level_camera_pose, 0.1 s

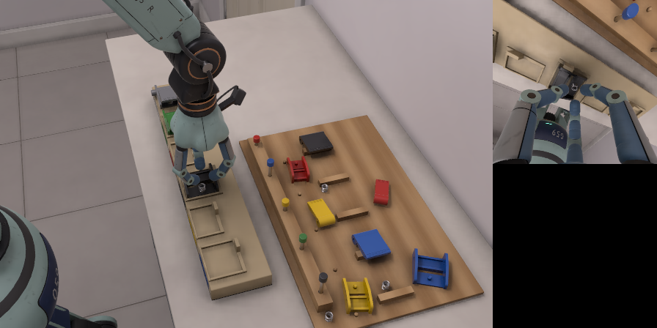R -75 714 658, 0 100 0, 29 0 -96, 22, tips 0 -19 147, 16 9 146, -16 9 146. Base. Camera 794, 0 73 69, 100 0 0
R481679414500600500529500404022t500500500i500500500m500500500 B500500500

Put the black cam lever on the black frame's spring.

R486675417501600498529498404064t500479500i520511500m481511500
